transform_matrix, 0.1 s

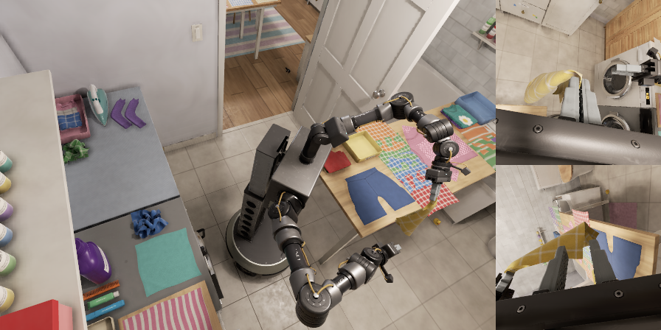R 540 -146 1134, 56 70 -44, -25 -37 -90, 30. L 589 85 1269, 29 -66 -69, -66 -66 36, 2. Base. Camera 77 -801 2238, -19 53 -83, 88 47 9
right matrix: 0.792 -0.249 0.558 0.540 -0.610 -0.365 0.703 -0.146 0.029 -0.897 -0.441 1.134; gripper: 0.030
left matrix: 0.696 -0.657 0.289 0.589 -0.354 -0.664 -0.659 0.085 0.625 0.356 -0.695 1.269; gripper: 0.002
base: 0.000 0.000 0.000

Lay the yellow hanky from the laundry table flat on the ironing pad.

right matrix: 0.726 -0.357 0.587 0.540 -0.680 -0.247 0.691 -0.143 -0.102 -0.901 -0.422 1.127
left matrix: 0.714 -0.635 0.296 0.591 -0.329 -0.677 -0.658 0.084 0.618 0.372 -0.693 1.270; gripper: 0.003
